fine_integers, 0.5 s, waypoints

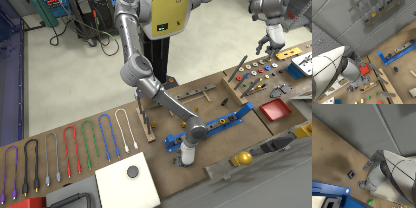R 800 -230 895, -24 -29 -93, 94 -31 -15, 26, tips 14 22 134, 16 80 135, 7 47 80, -11 44 71. L 540 331 1147, 0 0 -100, -100 0 0, 22, tips 14 -24 134, 16 -78 135, 7 -47 80, -11 -44 71. Base. Camera 879 -390 1727, -44 18 -88, 38 92 0
79984,-23027,89509,24057,17956,-5673,2561,1382,2174,13430,1597,7975,13516,673,4735,8007,-1086,4356,7106,53971,33117,114702,22166,-22231,46,2164,1429,-2429,13364,1618,-7750,13548,671,-4677,7969,-1097,-4374,7102,0,0,0

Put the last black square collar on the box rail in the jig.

80875,-22399,85253,24581,14997,-5252,2622,1333,2099,13427,1589,8026,13514,627,4690,7964,-1037,4353,7116,54003,33122,114685,22167,-22233,50,2121,1464,-2448,13370,1596,-7723,13545,713,-4686,8010,-1099,-4330,7042,-2,-7,-2
